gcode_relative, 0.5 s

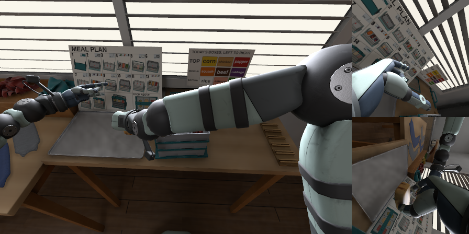R 458 177 140, 70 3 -71, 1 100 4, 18, tips 13 18 104, 13 60 105, 5 38 53, -8 36 47. L 551 288 218, 18 -98 13, -93 -12 35, 61, tips 13 11 103, 13 -89 104, 5 -37 62, -8 -34 55. Base. Head 3 46. Camera 134 7 513, 69 3 -72, 5 -100 0

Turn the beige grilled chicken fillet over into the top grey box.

T1 G91 G1 X27.1 Y1.9 Z27.6 A15.7 B5.5 C-1.1 S3.2
T2 G91 G1 X0.0 Y0.0 Z0.0 A0.0 B0.0 C0.0 S60.8
